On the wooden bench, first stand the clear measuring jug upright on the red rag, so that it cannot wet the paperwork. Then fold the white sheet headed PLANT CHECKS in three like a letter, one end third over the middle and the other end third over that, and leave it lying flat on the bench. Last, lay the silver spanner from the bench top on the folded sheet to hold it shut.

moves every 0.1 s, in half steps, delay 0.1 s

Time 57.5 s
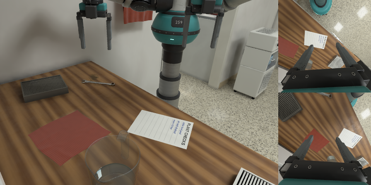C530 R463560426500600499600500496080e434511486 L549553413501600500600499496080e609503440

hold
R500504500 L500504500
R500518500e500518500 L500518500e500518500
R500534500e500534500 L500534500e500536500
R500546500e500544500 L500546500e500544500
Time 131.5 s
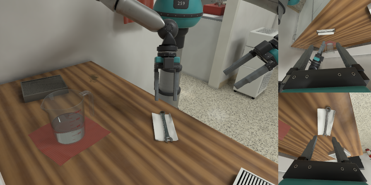C530 R524592403501591460600500504062e464510447 L574575400428569502501504400080e644526460

R487434556
R492458536
hold
hold
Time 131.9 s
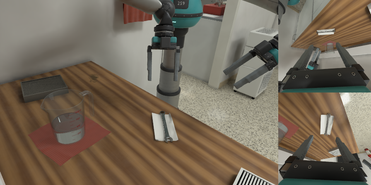C530 R522583411501592460600500504080e459505450 L574575400428569502501504400080e644526460

hold
hold
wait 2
R503500500
hold
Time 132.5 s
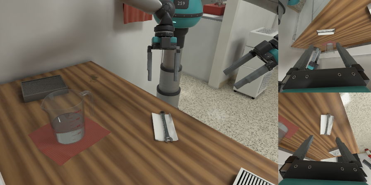C530 R522583411501592460600501504080e460505449 L574575400428569502501504400080e644526460

hold
hold
hold
hold
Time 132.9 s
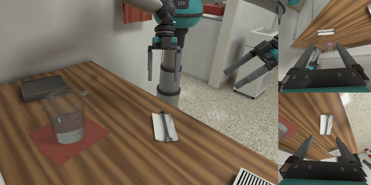C530 R522583411501592460600500504080e460505449 L574575400428569502501504400080e644526460

hold
hold
hold
hold
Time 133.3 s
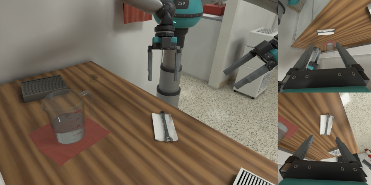C530 R522583411501592460600500504080e460505449 L574575400428569502501504400080e644526460

done
